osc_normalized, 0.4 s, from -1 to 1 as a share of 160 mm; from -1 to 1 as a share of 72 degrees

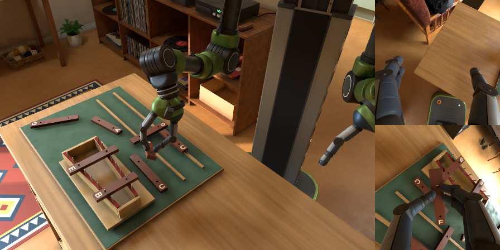R 575 -236 136, 61 -8 -79, 44 -79 42, 9, tips 0 -12 144, 12 14 146, -12 14 146. L 491 261 236, 59 6 -81, 10 -100 0, 126, tips 0 75 145, 12 -74 147, -12 -74 147. Base. Camera 1075 168 752, -66 -38 -65, -50 86 0

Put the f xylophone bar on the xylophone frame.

[0.144, -0.212, 0.089, -0.337, -0.064, 0.334, 1.00, 0.000, 0.000, 0.000, 0.000, 0.000, 0.000, 0.000, 0.000, 0.000, 0.000, 0.000, 0.000, 0.000, 0.000, 0.000, -1.00, 0.000, 0.000, 0.000, 0.000, 0.000, 0.000, 0.000, 0.000, 0.000, 0.000, 0.000, 0.000]
